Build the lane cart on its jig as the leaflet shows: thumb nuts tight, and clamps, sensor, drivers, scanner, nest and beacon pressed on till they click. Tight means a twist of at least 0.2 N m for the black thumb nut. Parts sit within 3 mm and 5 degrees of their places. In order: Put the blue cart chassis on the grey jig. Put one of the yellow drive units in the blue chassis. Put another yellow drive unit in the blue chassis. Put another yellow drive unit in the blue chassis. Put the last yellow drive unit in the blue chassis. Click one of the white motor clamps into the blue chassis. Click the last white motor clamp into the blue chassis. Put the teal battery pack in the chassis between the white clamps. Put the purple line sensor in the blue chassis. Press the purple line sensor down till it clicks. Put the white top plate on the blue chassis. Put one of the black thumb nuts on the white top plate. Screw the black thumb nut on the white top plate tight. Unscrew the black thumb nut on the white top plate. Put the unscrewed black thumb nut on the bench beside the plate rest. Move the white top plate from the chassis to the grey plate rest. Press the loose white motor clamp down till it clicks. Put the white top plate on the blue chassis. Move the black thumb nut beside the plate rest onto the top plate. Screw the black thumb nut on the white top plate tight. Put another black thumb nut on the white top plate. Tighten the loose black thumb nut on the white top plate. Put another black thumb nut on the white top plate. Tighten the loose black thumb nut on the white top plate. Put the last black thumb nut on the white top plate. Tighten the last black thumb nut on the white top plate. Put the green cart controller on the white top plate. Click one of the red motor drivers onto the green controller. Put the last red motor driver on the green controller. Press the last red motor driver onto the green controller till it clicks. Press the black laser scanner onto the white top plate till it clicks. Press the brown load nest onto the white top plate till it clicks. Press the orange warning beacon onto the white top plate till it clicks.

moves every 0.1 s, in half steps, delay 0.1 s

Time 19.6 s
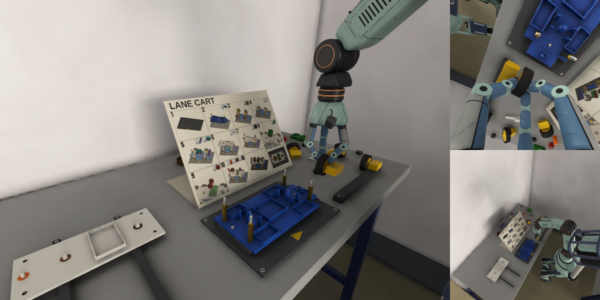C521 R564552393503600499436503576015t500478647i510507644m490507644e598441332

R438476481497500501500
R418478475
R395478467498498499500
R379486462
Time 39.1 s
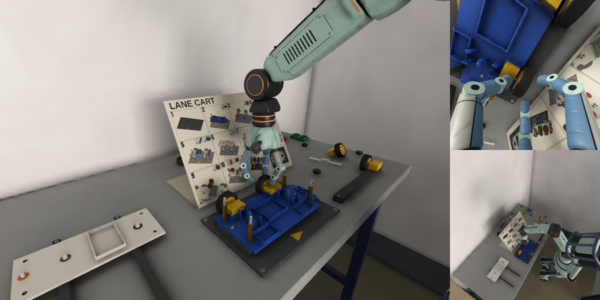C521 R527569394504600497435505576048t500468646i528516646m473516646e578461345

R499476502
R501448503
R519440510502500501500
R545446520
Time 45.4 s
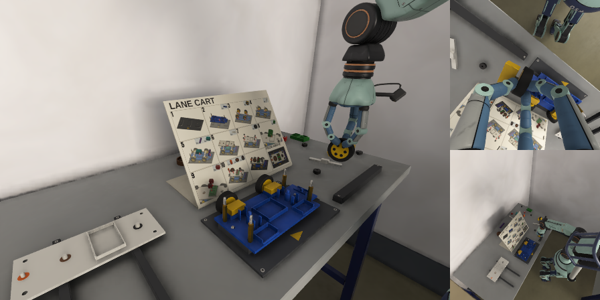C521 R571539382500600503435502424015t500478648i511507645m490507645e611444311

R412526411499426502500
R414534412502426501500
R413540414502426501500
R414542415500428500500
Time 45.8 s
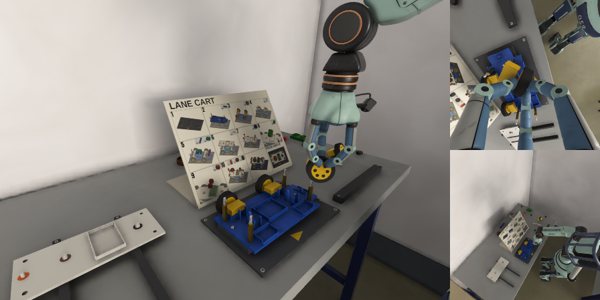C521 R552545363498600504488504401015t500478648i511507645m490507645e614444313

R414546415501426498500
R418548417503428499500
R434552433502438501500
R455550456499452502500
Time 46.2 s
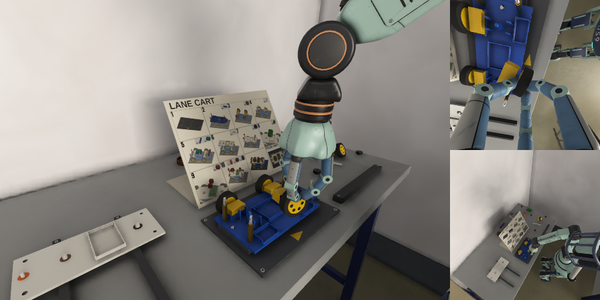C521 R534554345498600506542506409015t500478648i511507645m490507645e605445320

R475542476499468502500
R491530492499484502500
R499516497500494500500
hold
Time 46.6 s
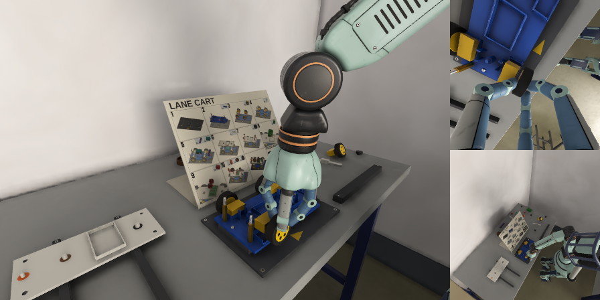C521 R528563339497600505563506423015t500478648i511507645m490507645e597447322

hold
R500498500499500502500
hold
R500500500
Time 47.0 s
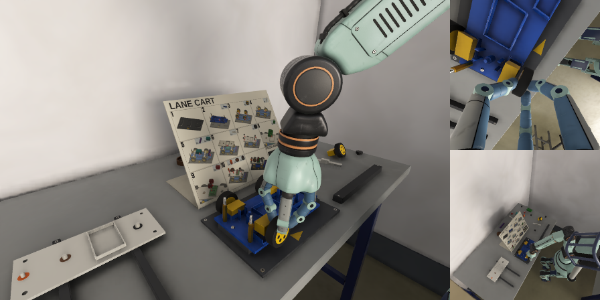C521 R528564339496600505564506423015t500478648i511507645m490507645e597447322

hold
hold
hold
R500502500502500501500
R501506498503502502500
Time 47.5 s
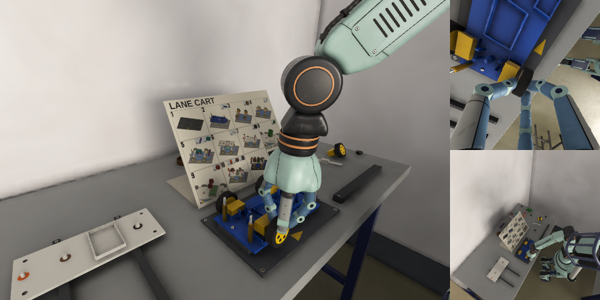C521 R528564339496600505564506423015t500478648i511507645m490507645e597447322

R502510497505506503500
R501508498
R500504500502502501500
R500504500
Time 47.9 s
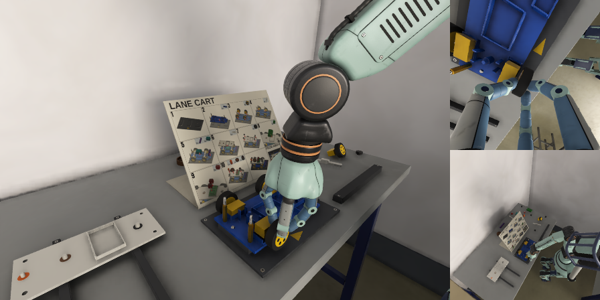C521 R528566338495600508562509422015t500478648i511507645m490507645e596447321

R500506500
R500506500
R499506502
R499508502
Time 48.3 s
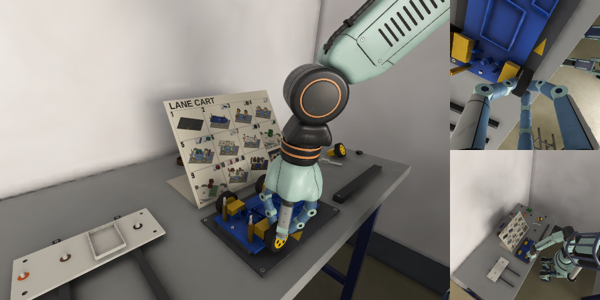C521 R528567338494600508561510422015t500478648i511507645m490507645e596448322

R500510500
R502510501
R502510501
R500508500
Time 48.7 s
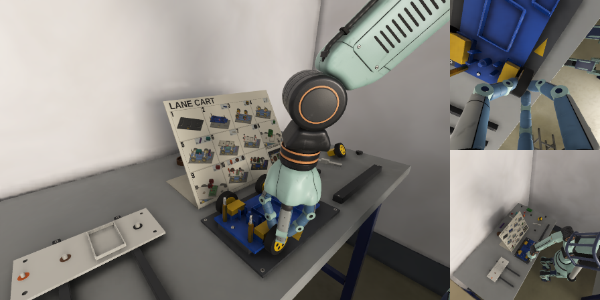C521 R528569339494600508561510422015t500478648i511507645m491507645e594448322

R500498500
R500498500
hold
hold
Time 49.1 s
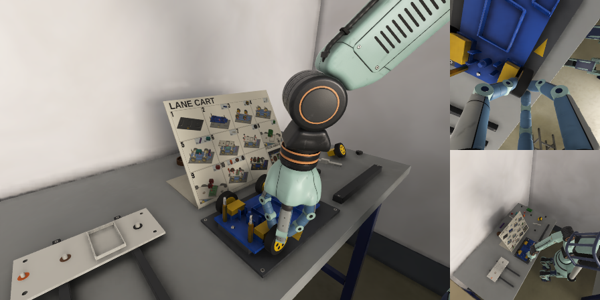C521 R528569339494600508561510422015t500478648i511507645m491507645e594448322

R500500500
hold
Rt500502499i502501501m497500501
Rt500501500i501500501m499500501
Rt500499500i501500500m499500500
R500498500t500497500i503501500m498501500
Rt500495500i506502500m494503500
R500496500t500487498i516508500m482508500
R502490501500504500500t500492499m485507501
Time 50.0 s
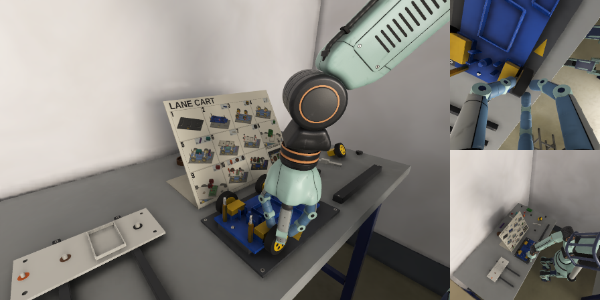C521 R528568339494600508561510422030t500471648i518510646m484511645e595448322

R505470503500518500500t500497499i510506501
R513450513497538501500
R531446540494564498500m498500501
R548452570493584496500
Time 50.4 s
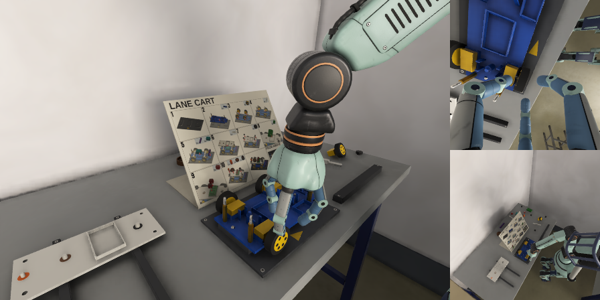C521 R530561341496600507543509410047t500467647i527516647m474516646e599447321

R557472592494590494500
R564488607497594493500
R570498613500596493500
R568500612501594491500
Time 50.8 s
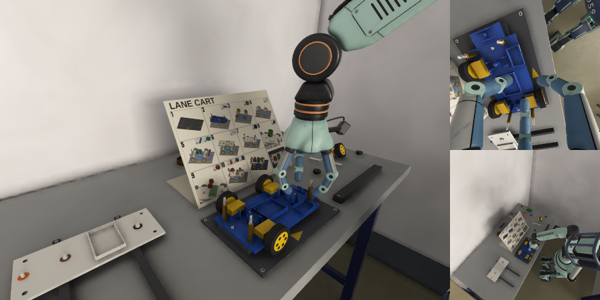C521 R543555361503600503477504403048t500467647i527516647m472516647e604446321

R569500614504594491500
R570502615505594489500
R570502613508594488500
R570502613509592487500
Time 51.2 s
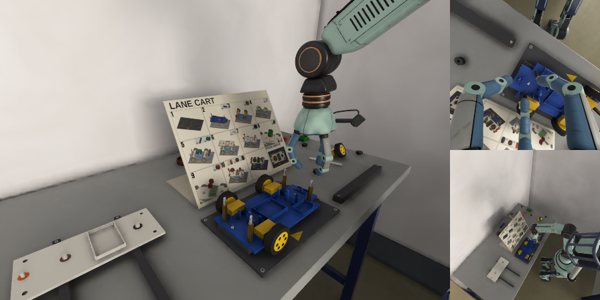C521 R558555386510599499419508441048t500467647i527516647m472516647e599447327

R571502614510592488500
R569502614513592487500
R570502613514592485500
R571502614515594484500
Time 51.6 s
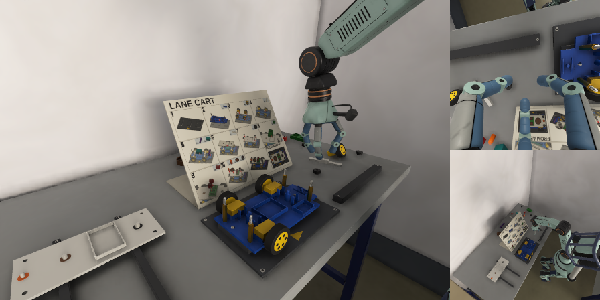C521 R573555410517598496402518507048t500467647i527516647m472516647e595452340

R570502615517592485500
R568502612520588484500
R570502613521590483500
R570504613521588483500
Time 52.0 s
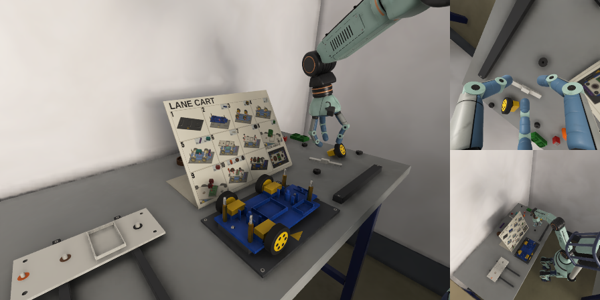C521 R589555434525597493432522570048t500467647i527516647m472516647e594461358

R568504612524588482500
R567504606525586480500
R559506592524574482500
R548510572519558486500
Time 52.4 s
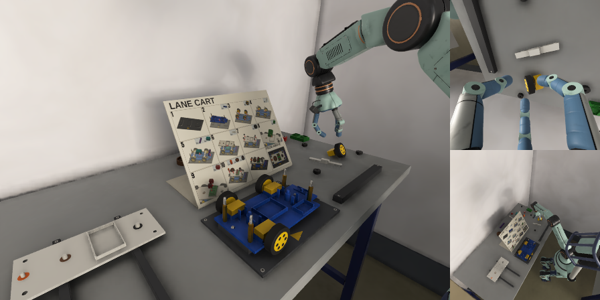C521 R603555457532594490492513599048t500467647i527516647m472516647e598476378

R531512544514540490500
R517514521509522494500
hold
hold
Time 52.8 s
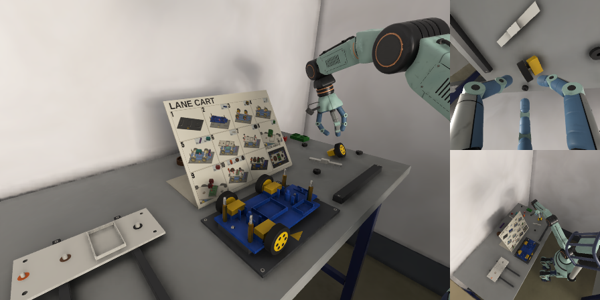C521 R609557465535593489519505598048t500467647i527516647m472516647e601487387

hold
hold
hold
R508522496501500498500
R517544492502498497500
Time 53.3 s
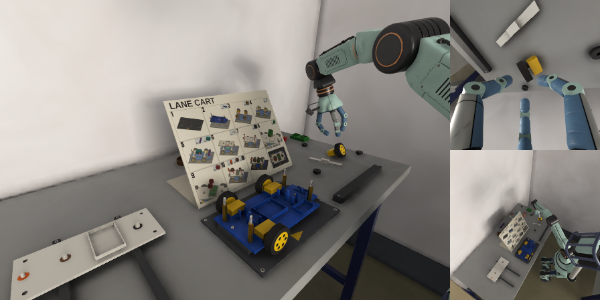C521 R609557465535593489519504598048t500467647i527516647m472516647e600487387

R520552492
R519548493501500498500
R515536495
R509522497
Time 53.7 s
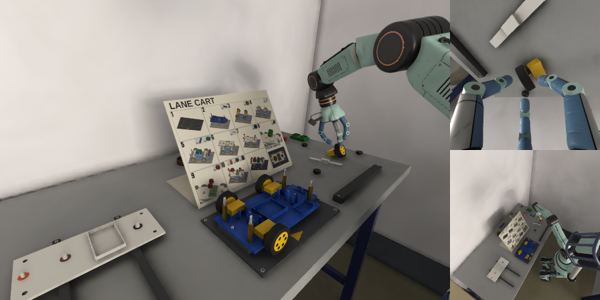C521 R613567464537592490518503598048t500467647i527516647m472516647e601486387

R504510498
hold
R500500500
hold
Rt500510500i491495500m509495500
